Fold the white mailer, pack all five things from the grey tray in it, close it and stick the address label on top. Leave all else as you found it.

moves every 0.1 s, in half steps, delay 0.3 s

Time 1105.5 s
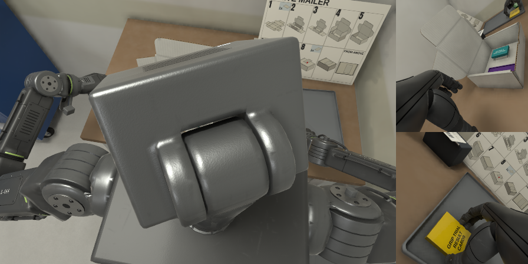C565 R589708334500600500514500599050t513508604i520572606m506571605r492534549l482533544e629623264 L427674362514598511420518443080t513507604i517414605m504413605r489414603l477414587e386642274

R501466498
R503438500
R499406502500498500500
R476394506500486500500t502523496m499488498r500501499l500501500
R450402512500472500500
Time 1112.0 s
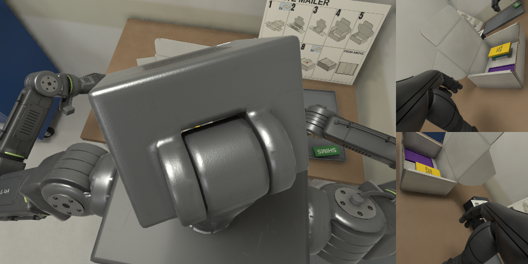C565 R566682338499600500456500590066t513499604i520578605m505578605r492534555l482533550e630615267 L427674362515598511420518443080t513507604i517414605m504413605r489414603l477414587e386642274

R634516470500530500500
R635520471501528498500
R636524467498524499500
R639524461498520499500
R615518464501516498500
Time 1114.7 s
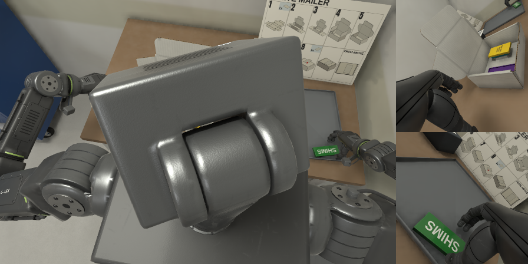C565 R623704328500600500491500600046t513510604i520569605m505569605r492534556l482533550e632609252 L427674362514598511420518443080t513507604i517414605m504413605r489414603l477414587e386642275

R500516500
R501522498500498500500
R503522497
hold
R501506498500500500500
hold
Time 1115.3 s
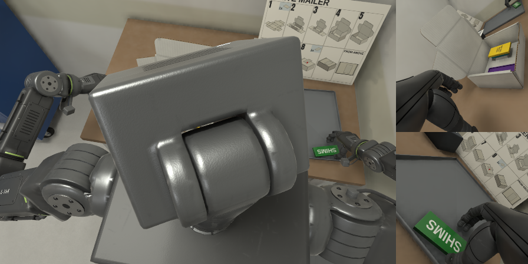C565 R623707328500600500490500600046t513510604i520569605m505569605r492534556l482533550e632611253 L427674362514598511420518443080t513507604i517414605m504413605r489414603l477414587e386642275

hold
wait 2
Rt500504500i500497500m500497500
Rt500506500i500495500m500495500
Ri500495500
Rt500504500i500495500m500495500
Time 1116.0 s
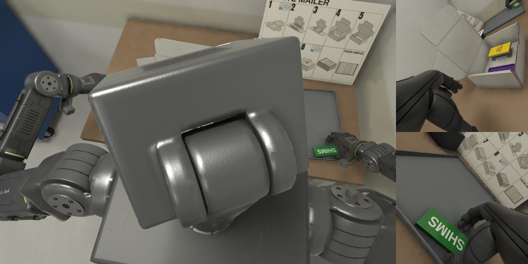C565 R623708328500600500490500599046t513510604i520569605m505568605r492534556l482533550e632612254 L427674362514598511420518443080t513507604i517414605m504413605r489414603l477414587e386642275

Rt500504500i500495500m500495500
Rt500504500i500494500m500495500
Rt500499500i500494500m500501500
Rt500505499i500497499m500498499r500500499
Rt501514497i499495498m500494498r500500498l500500498
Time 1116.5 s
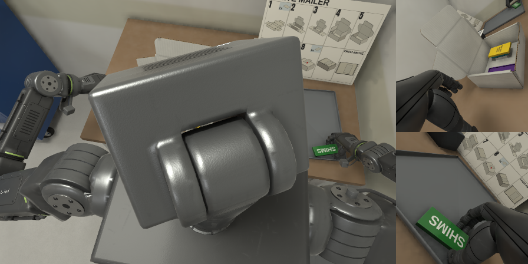C565 R623708328500600500490500599034t513516605i520562606m505562605r492534556l482533550e632612254 L427674362514598511420518443080t513507604i517414605m504413605r489414603l477414587e386642275

Rt502522495i499491498m500490497r500500497
Rt502522495i499490498l501500498
Ri499489498m500490497r500500498l501500498
Rr500500498
Rr500500498l500500498
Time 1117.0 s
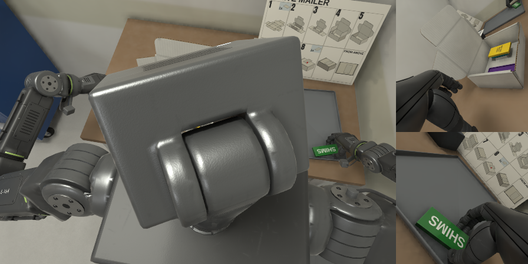C565 R623708328500600500490500599031t513517604i520561605m505561605r492534554l482533549e632612254 L427674362514598511420518443080t513507604i517414605m504413605r489414603l477414587e386642275

Rt502521494r500500498l500500498
hold
Rr500500498l500500498
R498494496
R498486493
R499476492r499501499l500501499
R500468494
R498446496
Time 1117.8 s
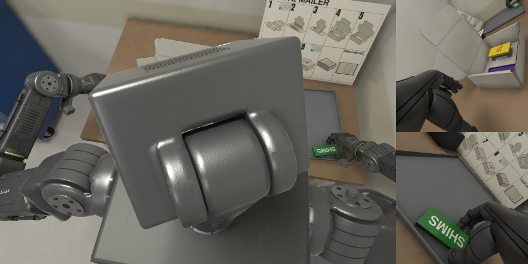C565 R623708328500600500490500599031t513518604i520561605m506561605r492533549l482533544e632611253 L427674362514598511420518443080t513507604i517414605m504413605r489414603l477414587e386642275

R500414497
R482396500500496500500r500501499l500501499
R448402505499486502500
R412426514499476502500
R387452521499466502500
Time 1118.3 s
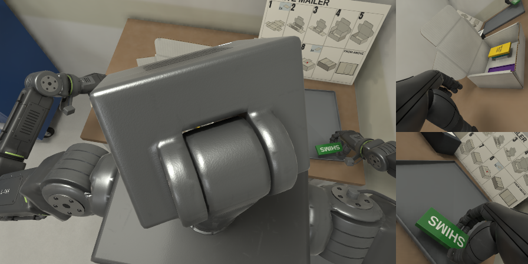C565 R623697328500600500490500600031t513518604i520561605m506561605r491534548l482534543e632604247 L427674362514598510420518443080t513507604i517414605m504413605r489414603l477414587e386642275

R370470525500462500500
R360482530502460501500
R356486529502460501500
R357488528502458501500e503538571
R360488525500458500500
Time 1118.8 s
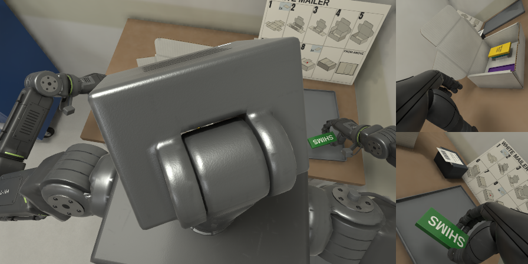C565 R604684331500600499471501596030t513518604i520561605m506561605r492535547l482535543e632605249 L427674362514598511420518443080t513507604i517414605m504413605r489414603l477414587e386642275

R360488528500460500500
R360490528500460500500
R359492529500460503500
R360492530500460503500
R362490535500462503500e458540619
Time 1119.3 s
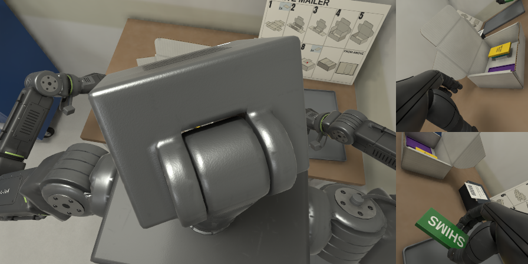C565 R575682337501600499445501583030t513518604i520561605m506561605r492535547l482535543e631613266 L427674362514598511420518443080t513507604i517414605m504413605r489414603l477414587e386642274

R364488536500462500500e446536625
R362488535500462500500e438528624
R362488535502462501500
R364490536502460501500
R366492543502458501500
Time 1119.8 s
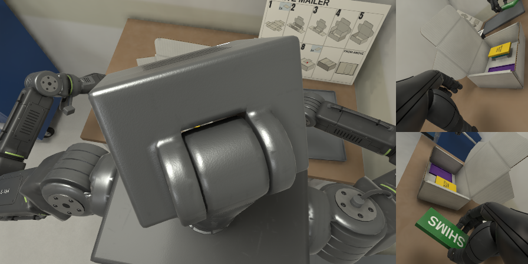C565 R546681344500600499424501565030t513518604i520561605m506561605r492535547l482535543e622622290 L427674362514598511420518443080t513507604i517414605m504413605r489414603l477414587e386642274

R369496551502454501500
R372498556502456501500
R375500556502460501500
R376498552502470501500e378504577
R372498545502480501500e375502566
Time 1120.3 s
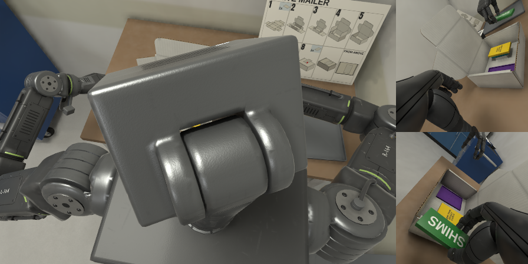C565 R518679353501600499408501539030t513518604i520561606m506561605r492535547l482535543e602626313 L426674362514598511420518443080t513507604i517414605m504413605r489414603l477414587e386642274

R368502540e371504555
R364510533e366510543
R376532528e372520527
R400564522
R434596515
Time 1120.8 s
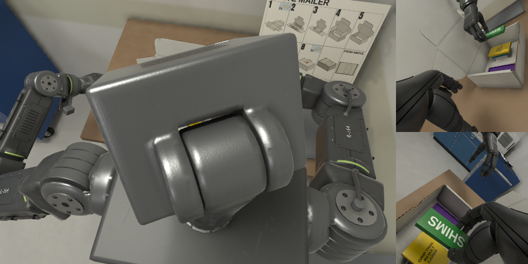C565 R491680363501600498402501521030t513518604i520561606m506561605r492535547l482535543e575627327 L426674362514598511420518443080t513507604i517414605m504413605r489414603l477414587e386642274

R469620505
R491608498
R503572497
hold
R504510498
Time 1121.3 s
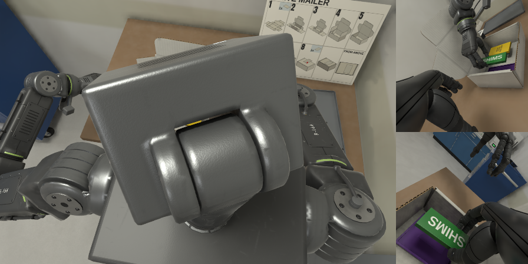C565 R473696367501600498402501521030t513518604i520561606m506561605r492535547l482535543e557636326 L426674362514598511420518443080t513507604i517414605m504413605r489414603l477414587e386642274

hold
hold
Rt503520494r500501499
hold
hold
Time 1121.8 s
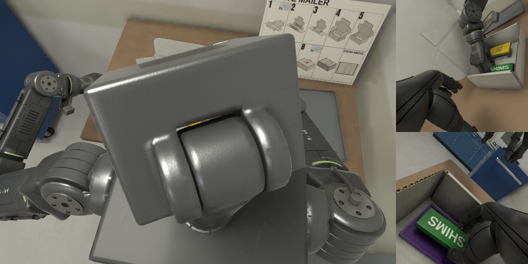C565 R473703367501600499402501522030t513518604i520561606m506561605r492535547l482535543e556639325 L426674362515598511420518443080t513507604i517414605m504413605r489414603l477414587e386642274

R504498498
hold
hold
hold
hold
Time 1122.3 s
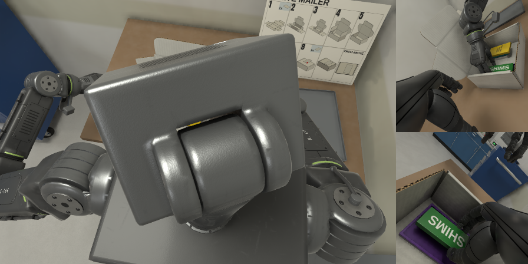C565 R474703367501600499402501522031t514518604i520561606m506561605r492536547l482535543e556639325 L426674362515598511420518443080t513507604i517414605m504413605r489414603l477414587e386642274

R498508496
R495520496502500501500
R494530498
R494530498
R497520497t501520495i498488497m499490497
R498510496
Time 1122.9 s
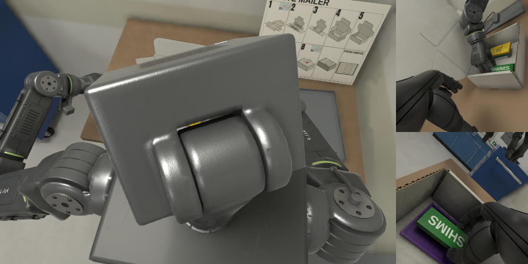C565 R473705367500600499402500522031t514518604i520561606m506561605r492536547l482535543e555640324 L426674362515598511420518443080t513507604i517414605m504413605r489414603l477414587e386642274

hold
hold
hold
R501498498500500500500
hold
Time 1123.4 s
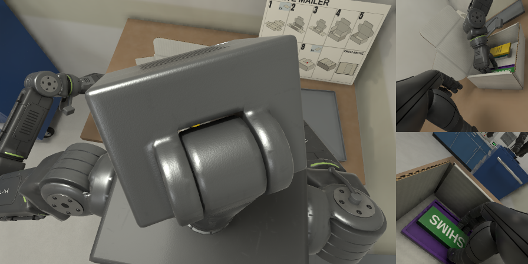C565 R473708366500600500402500522030t514517604i520560605m505560605r492536547l482535543e554641323 L427674362515598511420518443080t513507604i517414605m504413605r489414603l477414587e386642274

hold
Rt500521494i499489497
hold
hold
hold
hold
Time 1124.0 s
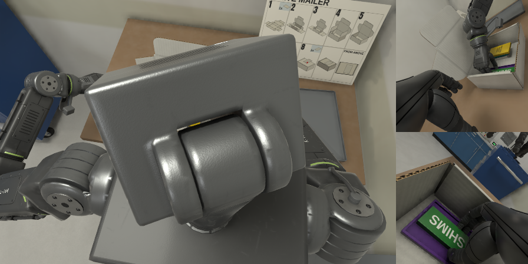C565 R473707366500600500402500522030t513517604i520560605m505560605r492536547l482535543e554641323 L426674362515598511420518443080t513507604i517414605m504413605r489414603l477414587e386642274

Rt500515497i500493499m500494499
Rt500504500i500498500m500498500
Rt500499500i500501500m500501500
Rt500499500
Rt500499500i500502500m500502500
Rt500498500i500503500m500503500
Rt500496500i500504500m500505500
Rm500506500
Rt500496500
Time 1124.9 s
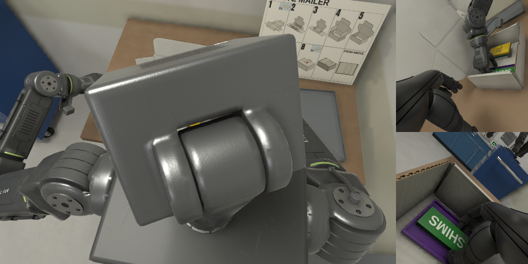C565 R473707367500600500402500522036t513514604i520563605m505562605r492536547l482535543e554641323 L426674362515598511420518443080t513507604i517414605m504413605r489414603l477414587e386642274

Rt500497499m500505499
R500492497t500497499
R500466497t500499500
R503434497
R512406495t500501500m499501500
